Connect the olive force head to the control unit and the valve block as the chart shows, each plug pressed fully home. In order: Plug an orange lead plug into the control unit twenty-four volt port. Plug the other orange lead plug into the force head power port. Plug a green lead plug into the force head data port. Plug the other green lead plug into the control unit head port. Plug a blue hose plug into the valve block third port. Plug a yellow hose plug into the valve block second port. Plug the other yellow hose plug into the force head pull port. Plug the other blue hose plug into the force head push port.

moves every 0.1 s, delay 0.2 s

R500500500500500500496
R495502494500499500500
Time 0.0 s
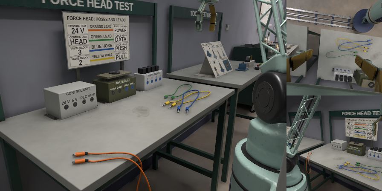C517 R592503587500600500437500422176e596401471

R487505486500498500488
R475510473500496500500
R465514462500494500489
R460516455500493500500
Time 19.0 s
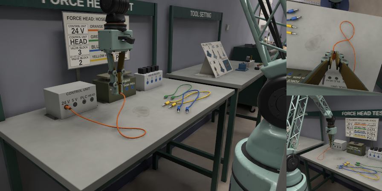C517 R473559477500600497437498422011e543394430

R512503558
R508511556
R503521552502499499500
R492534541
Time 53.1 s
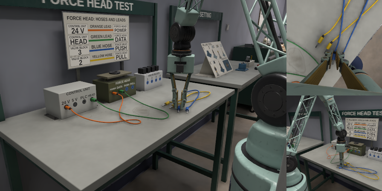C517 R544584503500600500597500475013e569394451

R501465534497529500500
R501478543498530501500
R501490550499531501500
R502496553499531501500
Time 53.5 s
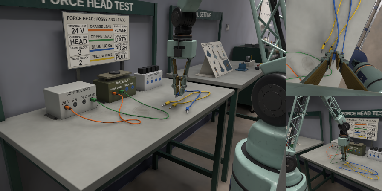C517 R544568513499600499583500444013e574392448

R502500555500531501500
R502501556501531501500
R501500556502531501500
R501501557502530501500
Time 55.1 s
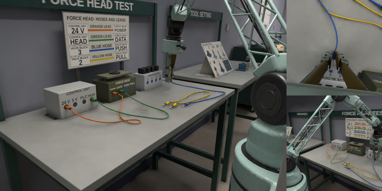C517 R539575592493600504439499421013e570422496

R494501504
hold
R499500500500500501500
hold
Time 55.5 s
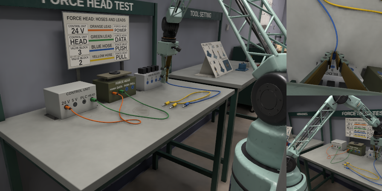C517 R534577597493600507437501422013e567424498

hold
hold
hold
R499500501
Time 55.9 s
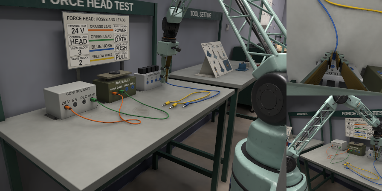C517 R533577597492599507437500422013e567424499

R498499502
R497500503
R496500502
R496501503
R496500503
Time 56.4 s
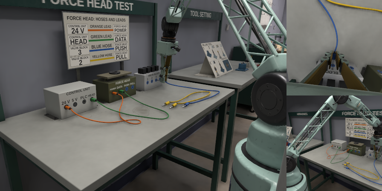C517 R533576598492599507437500422013e567425499

R496500503
R495500503
R495500504
R495500504
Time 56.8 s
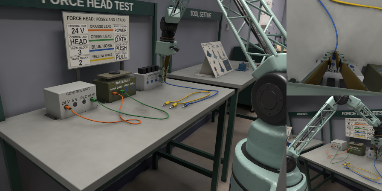C517 R531576599492600507437500422013e566426500

R496500504
R496500504500500501500
R495500504
R494500505
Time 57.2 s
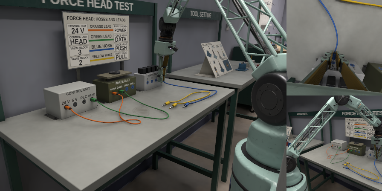C517 R529576600493600506437500422013e564427501

R495500504
R495500504
R494500505
R493500506
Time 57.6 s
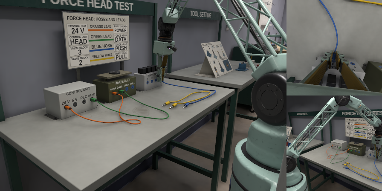C517 R528576601492600506437500422013e564428502

R492500507
R492500507
R493500506
R493500505
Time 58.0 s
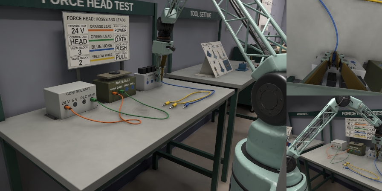C517 R526576603493600506437500422013e562430503

R494500505
hold
R497500504
R498500502
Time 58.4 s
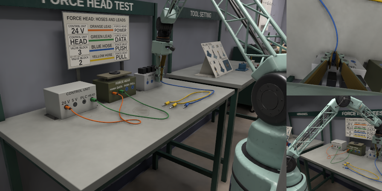C517 R526576603493600505437500422013e562431503

R500500501
R501500499
hold
hold
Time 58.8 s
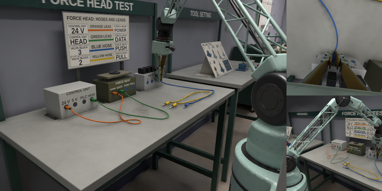C517 R526577603492600506437500422013e563430503

R500500500500500500500
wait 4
R500500500500500500517
hold
hold
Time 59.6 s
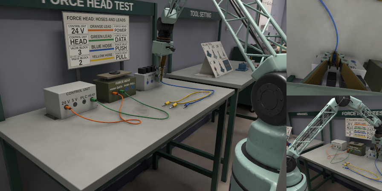C517 R526577603492599507437500422013e563429502

hold
hold
hold
R501494499500499500500
R503482498500497500500
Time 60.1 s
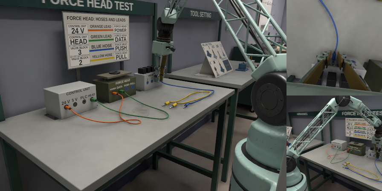C517 R526577603492599507437500422030e563429502

R504468491500492500500
R505459478499484499500
R506462462499477498500
R505476449498472498500
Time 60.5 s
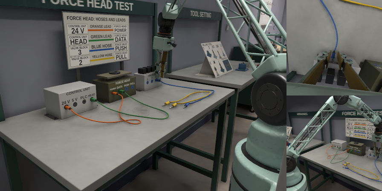C517 R527566599491599506447500415030e565423496

R505490441498470497500
R504499438498470497500
R503500437498470497500
R504501437497469496500
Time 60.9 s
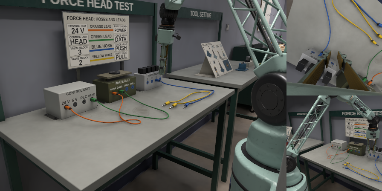C517 R529559577493600503485502401030e567410480

R504501437497469496500
R503501437498470497500
R504502437498470497500
R504504437498470497500
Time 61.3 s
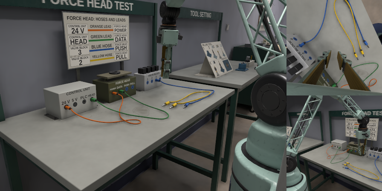C517 R531559551496600502528503404030e568401465

R503514441498471497500
R503529449498474497500
R502539463498479498500
R501538479498487499500
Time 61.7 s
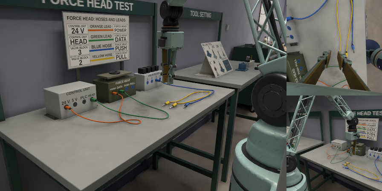C517 R532563530499600502561502421030e569395454

R501529491498493500500
R501519497
R501510498499499500500
R500503499
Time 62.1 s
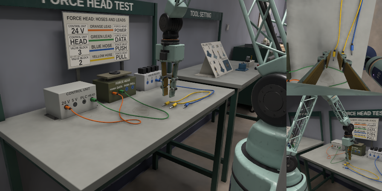C517 R533578522501600500574500433030e564399459

hold
hold
hold
R500505500500499500492
R500510500
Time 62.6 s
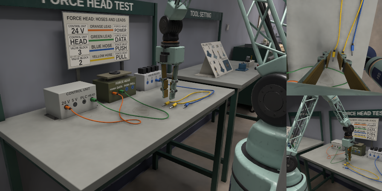C517 R532579521501600500574500433030e564399459

R499517500
R499519500500500501500
R499515500
R500509500
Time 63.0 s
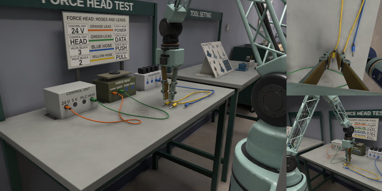C517 R532584521501600500575499434022e561402464

R500503500
hold
hold
R500500500500500500478
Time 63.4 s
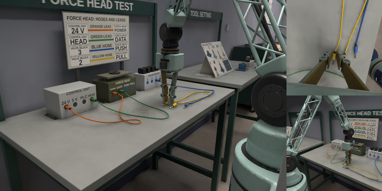C517 R532587522500600500575500434022e561403465

hold
hold
hold
hold
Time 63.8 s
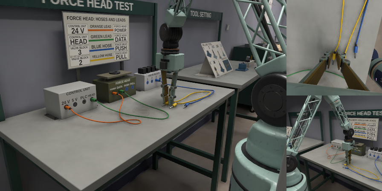C517 R532587522500600500575500434014e561403465

hold
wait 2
R500487501500502500500
R500474504500505500500
R502461512499514501500
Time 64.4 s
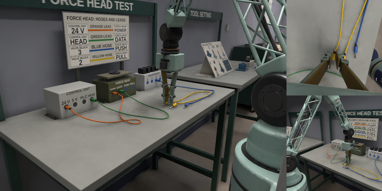C517 R532587521500600500575500433013e561402464

R502459522499523501500
R504465531498528501500
R504477538499529501500
R505489545499530501500
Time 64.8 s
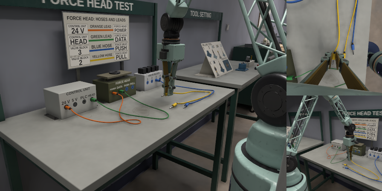C517 R533573526499600500561501421013e566398458

R505494549500530501500
R506499552501529501500
R506501552501529501500
R506502552502530501500
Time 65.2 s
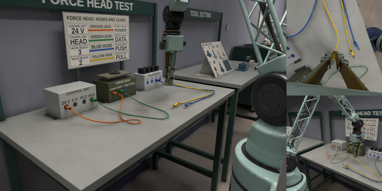C517 R535566543497600498523499403013e569401465

R505502552502530501500
R503504550503530501500
R500509546503529501500
R491519540503528501500
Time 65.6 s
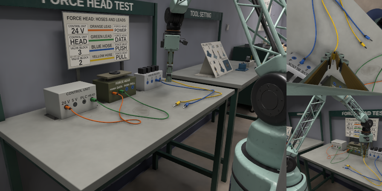C517 R537566567495600499476498403013e570410481

R481526534503526501500
R475523527503518501500
R476513521
R483505514503502501500
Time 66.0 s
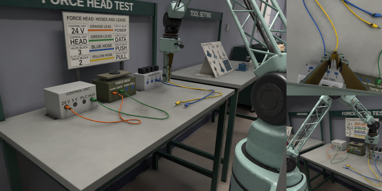C517 R533574582494600502441498419013e565419492

R489503508
R495501503
hold
hold
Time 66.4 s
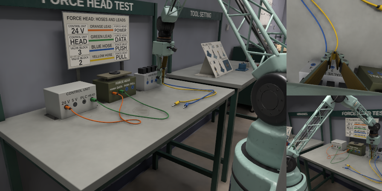C517 R526576588494600505438500422013e562422494

hold
R499500501
R497500502499501500500
R496501503
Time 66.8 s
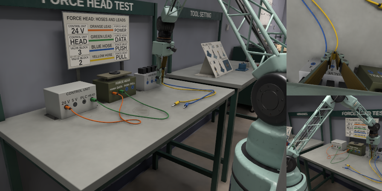C517 R526576588494600505438500422013e563422494

R496501503
R496500503
R496500503
R496500503
